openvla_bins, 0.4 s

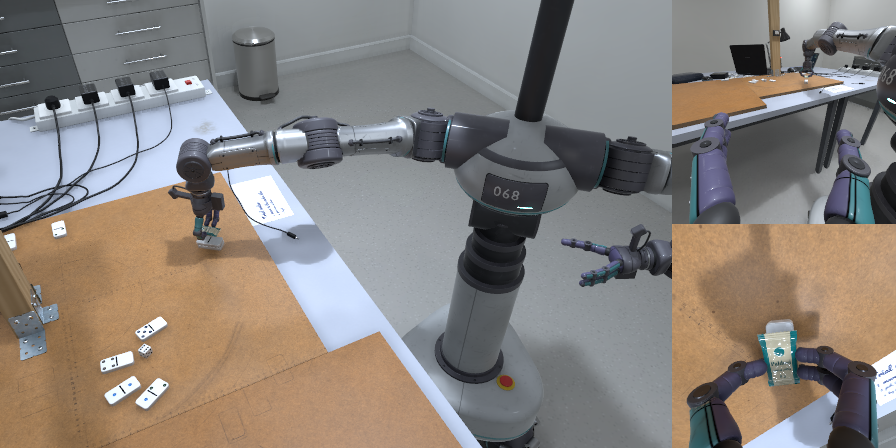R -257 15 1062, -3 75 66, 20 -64 74, 21, tips 0 -18 84, 8 14 85, -8 14 85. L 398 60 876, -100 3 8, 5 -57 82, 83, tips 0 50 96, 8 -49 97, -8 -49 97. Camera 726, -1 -77 -64

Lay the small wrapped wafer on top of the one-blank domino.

128 134 132 128 131 130 18 128 128 128 128 128 128 128 128 128 128 128 128 128 128 128 255 128 128 128 128 128 128 128 128 128
